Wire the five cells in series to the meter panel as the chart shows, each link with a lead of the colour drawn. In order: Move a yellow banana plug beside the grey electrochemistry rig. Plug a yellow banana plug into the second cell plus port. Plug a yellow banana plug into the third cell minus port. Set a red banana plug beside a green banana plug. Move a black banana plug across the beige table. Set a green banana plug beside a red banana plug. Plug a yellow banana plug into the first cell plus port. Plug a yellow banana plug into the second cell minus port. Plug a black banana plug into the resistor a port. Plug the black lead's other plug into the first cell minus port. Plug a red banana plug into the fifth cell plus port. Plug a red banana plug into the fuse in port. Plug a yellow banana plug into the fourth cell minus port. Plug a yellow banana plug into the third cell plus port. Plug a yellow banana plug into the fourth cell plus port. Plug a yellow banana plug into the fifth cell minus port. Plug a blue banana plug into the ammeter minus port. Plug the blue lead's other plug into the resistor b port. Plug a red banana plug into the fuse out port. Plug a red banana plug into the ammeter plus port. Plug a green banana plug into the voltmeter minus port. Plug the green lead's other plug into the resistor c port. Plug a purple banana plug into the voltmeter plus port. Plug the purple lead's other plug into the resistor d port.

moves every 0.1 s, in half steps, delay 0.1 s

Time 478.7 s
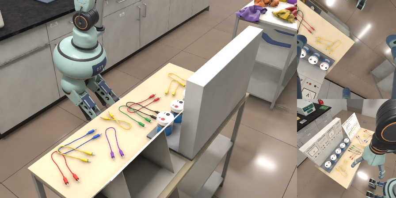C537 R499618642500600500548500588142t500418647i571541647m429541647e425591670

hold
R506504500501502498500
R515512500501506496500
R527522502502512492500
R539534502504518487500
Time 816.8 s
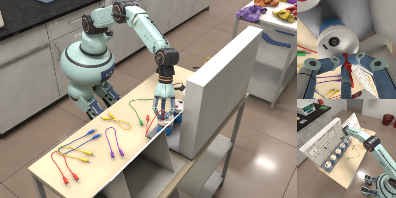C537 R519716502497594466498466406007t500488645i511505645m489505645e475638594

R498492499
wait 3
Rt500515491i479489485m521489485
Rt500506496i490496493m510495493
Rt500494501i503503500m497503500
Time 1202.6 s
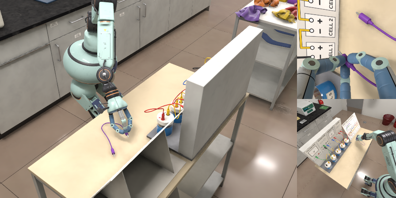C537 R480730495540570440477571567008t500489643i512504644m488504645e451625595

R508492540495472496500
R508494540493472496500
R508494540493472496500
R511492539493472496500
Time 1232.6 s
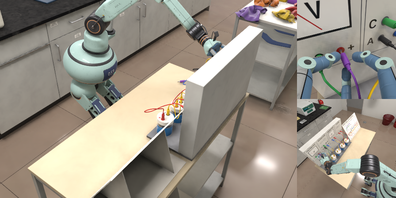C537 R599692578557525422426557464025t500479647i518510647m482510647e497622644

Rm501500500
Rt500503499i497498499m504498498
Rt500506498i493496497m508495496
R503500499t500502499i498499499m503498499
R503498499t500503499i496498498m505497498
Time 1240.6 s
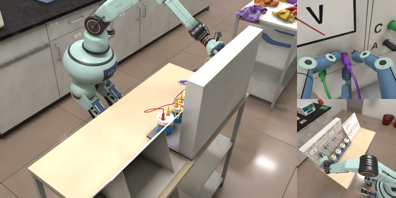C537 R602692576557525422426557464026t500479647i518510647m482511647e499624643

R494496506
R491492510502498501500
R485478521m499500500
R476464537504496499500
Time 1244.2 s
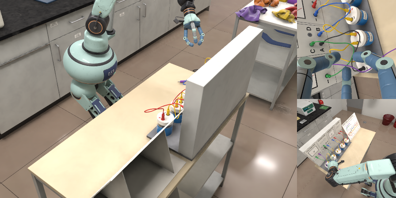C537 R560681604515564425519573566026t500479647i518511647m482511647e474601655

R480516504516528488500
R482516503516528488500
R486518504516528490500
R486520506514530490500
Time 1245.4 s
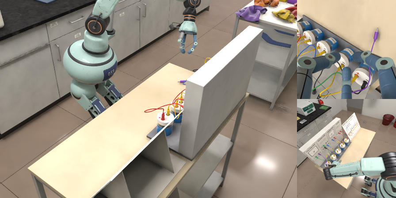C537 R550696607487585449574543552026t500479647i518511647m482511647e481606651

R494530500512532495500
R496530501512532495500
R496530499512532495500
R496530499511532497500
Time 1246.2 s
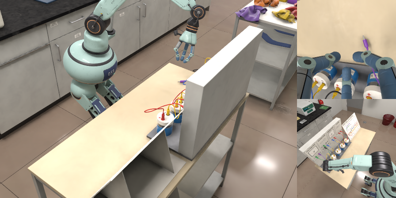C537 R547709608473593474593532517026t500479647i518511647m482511647e489613645

R499524497511532499500
R501524498511532499500
R503526497511532497500
R503532497511532499500
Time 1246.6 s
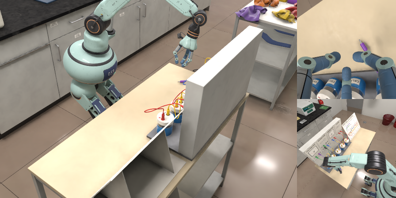C537 R547714608469594488595530496026t500479647i518511647m482511647e492618641

R503544497510532501500
R509558499510526503500
R518570497507516504500
R520566496505506504500
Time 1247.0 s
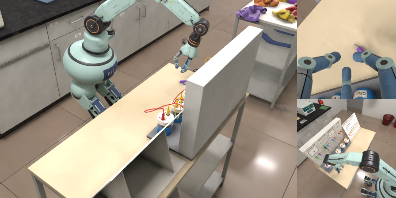C537 R548725608467594502592533478026t500479647i518511647m482511647e499627635

R515550498
R508526500500500500500
R504510501
R502502501500500500500
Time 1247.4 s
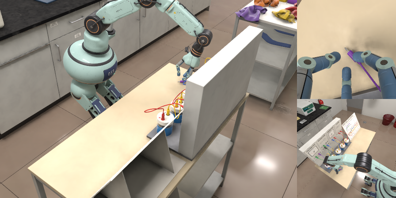C537 R551734608465594504591535477026t500479647i518511647m482511647e503633634

hold
hold
R503514497
R508528496
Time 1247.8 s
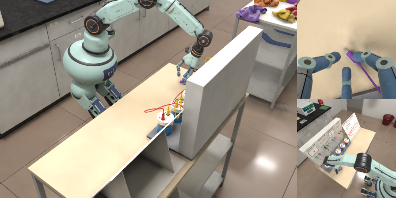C537 R551735607465594504591535477026t500479647i518511647m482511647e503634634

R507526498
R503516499
R500510500
R500510500
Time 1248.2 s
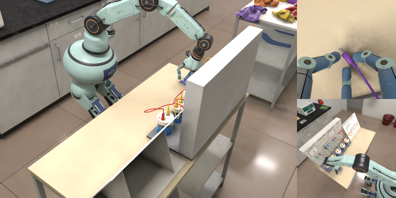C537 R552739607465594504591535477026t500479647i518511647m482511647e505637633

R502508501
R500508500
R500506500
R500506500
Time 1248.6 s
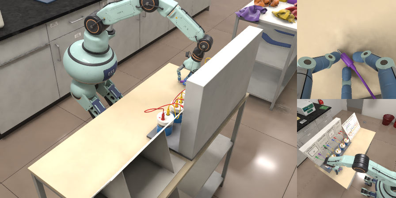C537 R552741607465594504591535478026t500479647i518510647m482511647e505638633

R500506500m500500499
R500506500
hold
R499504497i501502501
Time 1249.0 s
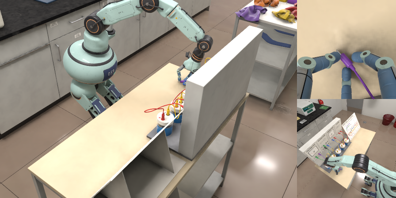C537 R552741607465594504591535478025t500479647i517509646m482510646e505638633

R499504497
hold
Ri502503502
hold
Ri502504502
hold
Rt500504500i498501502m503498501
R498506499t500503499i497500500m503498499
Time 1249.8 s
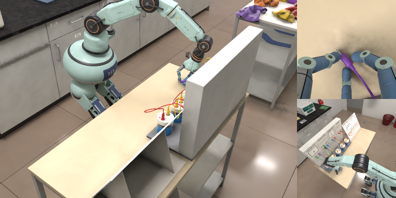C537 R552741607465594504591535478025t500479647i517509646m482511646e505638633

R499508497t500507497i492497497m507496497
R499508497i494498497
R500508500t500505498i495498498m505497498
hold
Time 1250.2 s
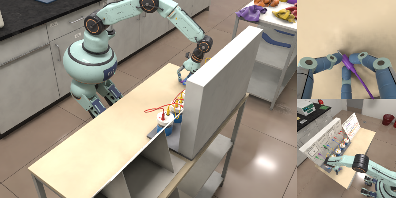C537 R552742607465594504591535478015t500483645i513507644m487508645e505639633

Ri497498499
R502508501m503499499
hold
hold
hold
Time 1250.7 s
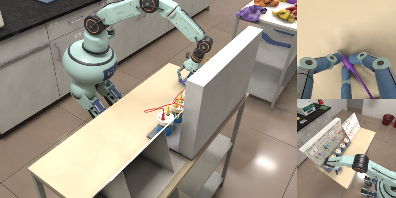C537 R552742607465593504591535478014t500483645i512506644m487507645e506639633

hold
R500506500
R501504503
hold
R500502500
R501500498
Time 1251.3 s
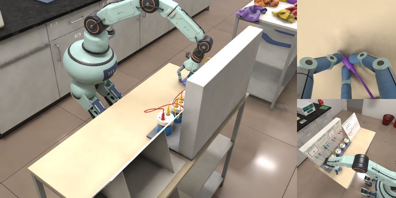C537 R552742607465593504591535478015t500483645i513507645m487507645e505639633

R500498500
R500494500t500505499i496497498m504498498
R500490500t500505498i495496497m505497497
R500486500t500505498i493495496m507496496
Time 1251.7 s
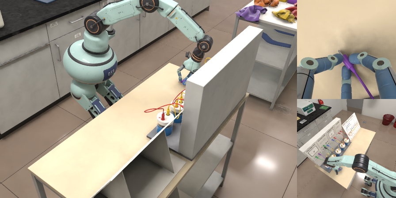C537 R552741607465594504591535478012t500486645i513506645m487507644e505638633

R501482503t500503499i493496497m506497498
R501478503t500501500i495498498m504499499
R500478500m504500499
R500480500
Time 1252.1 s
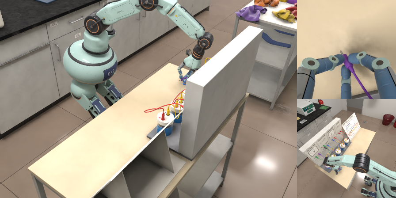C537 R552736607465594504591535478011t500487645i513505645m488506644e504635634

R500488500i494499498
R500496500
hold
Ri494499497m505500498
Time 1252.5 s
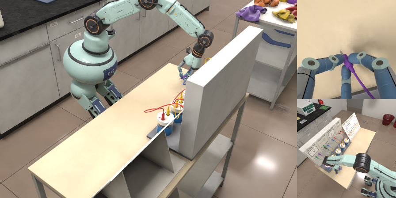C537 R552735607465594504591535478011t500487645i513505645m488506644e503635634

R500498500
R497490501
R495478503500498500500
R492462506498496499500i493499497m505500498
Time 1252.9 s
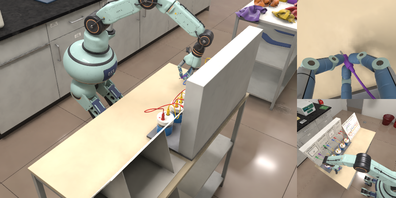C537 R552732607465594503591535478011t500487645i513505645m488507644e503633634

R489448507497492497500
R489436507493488496500
R490430505490484497500
R493432502490482497500
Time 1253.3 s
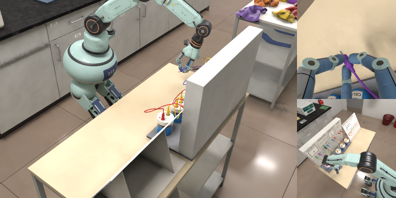C537 R550719609468595496594531484011t500487645i512506645m488507645e496623638

R498436499491478495500i493499497
R498442499489476496500
R499448502488474498500t500500501
R499454502490472499500i492499497m506500498
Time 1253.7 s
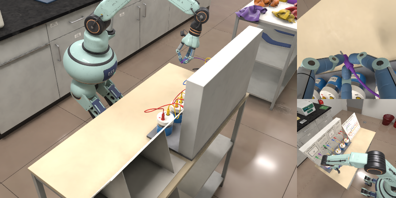C537 R549707608472595483596528499011t500487645i512506645m488507645e490615643

R498458499490472499500
R497462501487472500500
R497462503487472500500t500500499
R497466501489474501500
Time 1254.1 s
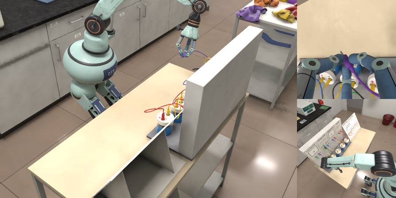C537 R549698608478593470594528517011t500487645i512506645m488508645e484609647

R499468497489474501500
R499468496487474502500t500502499i496498498m504497498
R497468497487472502500
R499468496489474503500t500501500i497499499m503498499
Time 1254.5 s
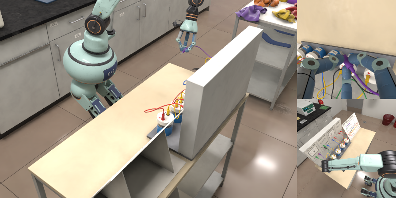C537 R549691607484589458589532533011t500487645i512505645m487507645e479605650

R499468496489474503500t500501500i495499498m504498498
R501470496487474502500m505499498
R501470496487474502500
R502470492486472504500
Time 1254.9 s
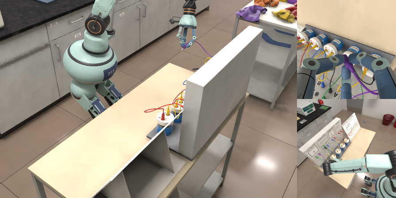C537 R549684606492585447581537547011t500487645i512505645m487507645e474601653

R501470490488474505500
R501472490488474505500t500501499
R499476489486474504500
R501478490486474504500
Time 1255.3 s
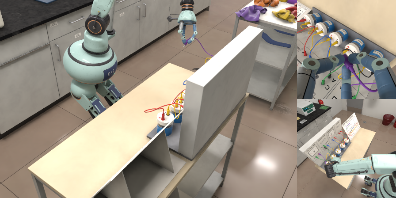C537 R550678603500579439569544558011t500487645i512505645m487507645e468599654

R501478490486474506500
R502478488486474506500i495500498
R502478488486476506500
R502478486485476508500m505499498
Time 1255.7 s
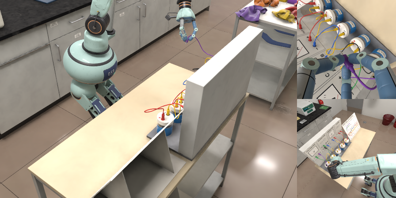C537 R550673600509572432554554564011t500487644i512506645m487507645e464597655

R504480487485476508500
R504482487485474508500
R504482487487474508500
R503484484485476508500
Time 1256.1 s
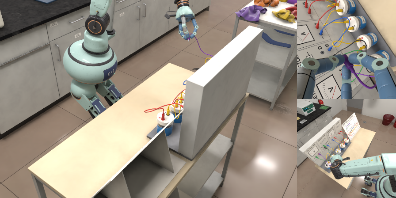C537 R551668597519566427538564567011t500487644i512506645m487507645e460595655

R503484482485476508500
R504484480485476508500
R504484480485476508500m505500498
R505486478484476510500
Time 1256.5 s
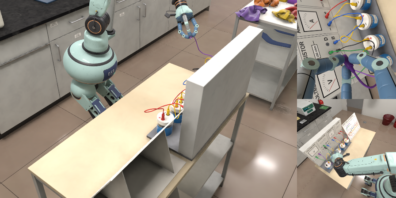C537 R553665593528559424521573565011t500488644i512506645m487507645e456594655

R505484478484478510500
R505486478484478510500i494499497
R503488476484476510500
R504490472487476508500
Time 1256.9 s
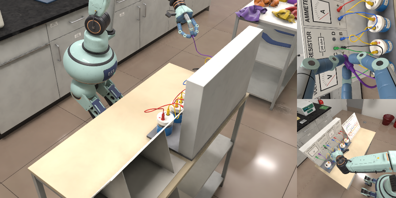C537 R554662588537553423505581558011t500488644i512506645m488508645e454593655

R506492468489476509500m506499497
R510494461489474507500
R511498451492472506500
R509502444494470505500
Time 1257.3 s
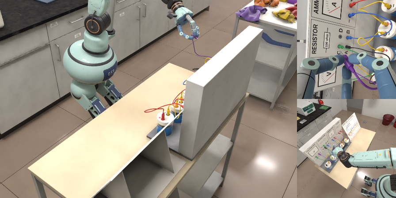C537 R556660579549550428489585551011t500488644i512506645m488508645e452593654

R510504440499472504500t500502500i493499497m507498497
R514508442504474501500t500502499i491498496m508497496
R516514442508474496500t500503499m509497496
R519520445511476491500t500502499
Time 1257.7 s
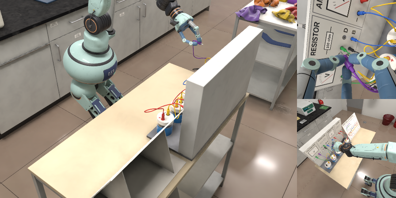C537 R559663567562551440478584549010t500488644i512506645m488508645e455594650

R522526448516478490500
R525532453518478491500
R528538458518478491500
R533542460516480490500
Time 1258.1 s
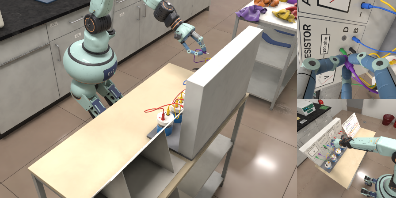C537 R565670558574553458475579555010t500489644i512506645m488508645e463599640

R540544460514482490500i491499496
R540540464511486491500
R536534471507490490500
R527524479505494491500
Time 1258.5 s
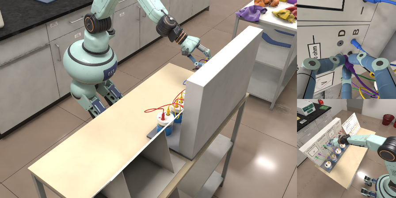C537 R573679551581551471473576559010t500489644i512506645m488508645e471608628

R517516484502498494500
R508508494
R503502499501500498500
Ri490499496
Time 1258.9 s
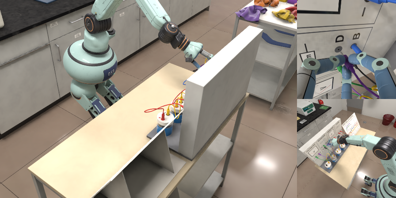C537 R576681549583549472475576560010t500489644i512506645m488508645e473611625

hold
hold
R502502501500502500500
R506502502500504500500
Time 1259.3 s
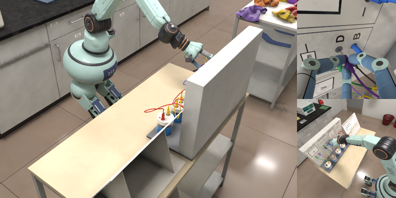C537 R576681549583549472475576560010t500489644i511506645m488508645e473611625

R508500502500504500500t500501500
R508500500500504500500
R507500498i490498495
R503500499500502500500
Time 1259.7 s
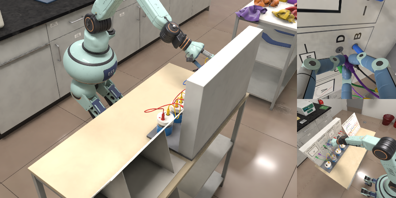C537 R577681549582549470477576561010t500489644i511506645m488508645e474611625

R500500500
hold
Rt500498500i493500497m506499497
hold
hold
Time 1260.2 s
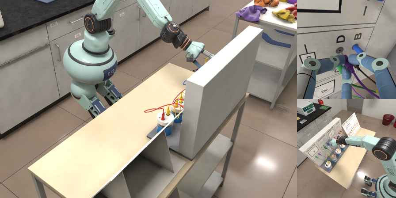C537 R577681549582549469477576561010t500488644i511506645m488508645e474611625

R501500498i498499499m502498499
R501498496t500501500
R501498496
R503500497
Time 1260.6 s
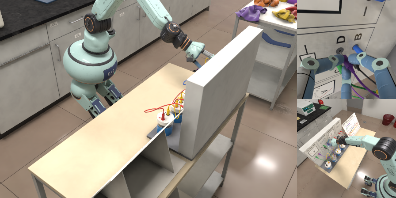C537 R578681548582549469477576561011t500487645i512505645m487507645e474611625

R505500497i496499498m504498498
R505500497t500502499m505498498
R503502497i495499498
R503502497
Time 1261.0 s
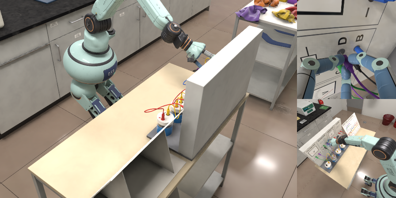C537 R579681547582549469477576561011t500487645i512505644m487507645e475612624

R506500495m505498498
R506500495
Ri495498498m506497498
R500500500t500503499i493497497m507496497
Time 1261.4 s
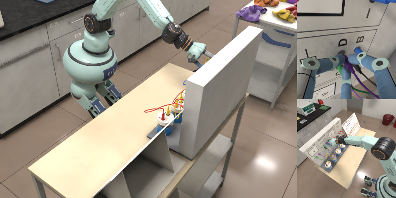C537 R579681547582549469477576561010t500488644i512506645m487507645e475613624

hold
hold
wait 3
Rt500505497i489496494m511495494
Rt500511494i482491489m518491489
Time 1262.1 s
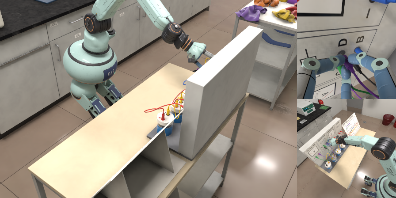C537 R579681547582549469477576561009t500489644i511505645m487507645e475612624

R503502499t500513493i480490487m521489487
R504500499m521490487
Ri479491486m521489486
R505502497t500513493i478490485m523489485
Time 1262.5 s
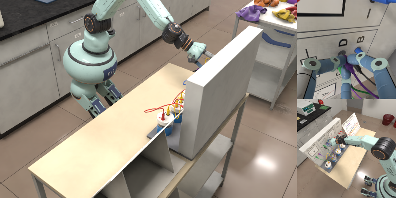C537 R579681547582549469477576561007t500490643i511504644m488506644e475612624

R508502496
R508502496
R507502498m523488484
R508502496
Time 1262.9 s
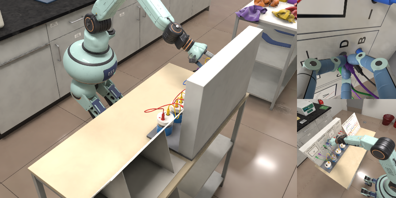C537 R580681546582549469477576561007t500491643i511504644m488506644e476613623

R508502496
R508502494
R510504495
R510504495t500511493i477490484m523488484
